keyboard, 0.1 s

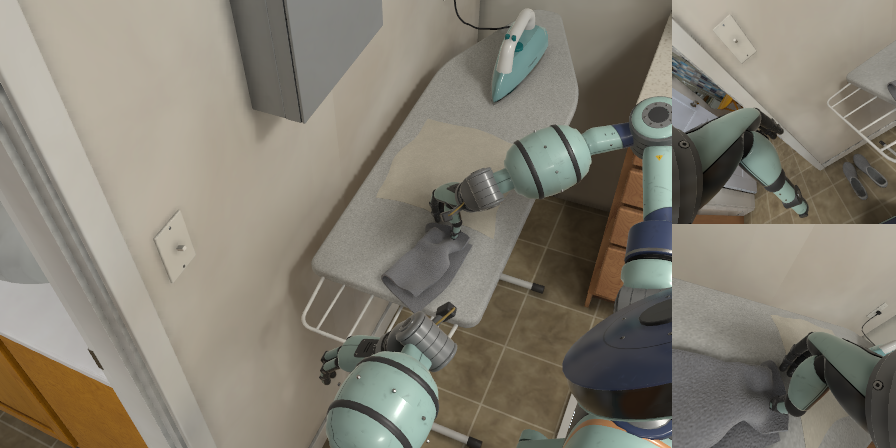R 139 1189 1065, 0 100 0, -41 0 91, 41, tips 15 18 125, 21 75 125, 4 74 125, -13 74 122. L -35 1036 608, 0 100 0, 89 0 -46, 96, tips 15 12 123, 21 -106 124, 4 -106 125, -13 -107 122. Camera 2097, -6 74 67, 100 8 0

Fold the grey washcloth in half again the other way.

R> d2 r3 w5 x1
